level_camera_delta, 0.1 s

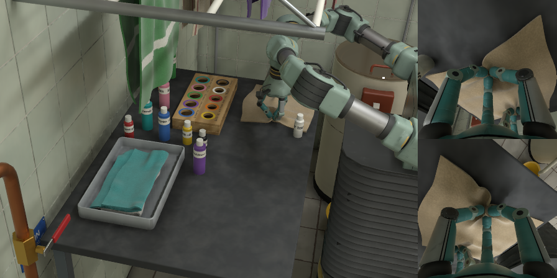R 276 1014 1733, 0 100 0, 97 0 -24, 7, tips 0 -15 143, 9 4 140, -9 4 140. L 238 1015 1582, 0 100 0, -97 0 23, 5, tips 0 13 141, 9 -3 140, -9 -3 140. Base. Camera 1027, 2 57 82, 100 -3 0

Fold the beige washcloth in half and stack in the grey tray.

R502503499500500499493t500509496i491496496m509496496 L501502500500500500495t500495499i493502498m507502498
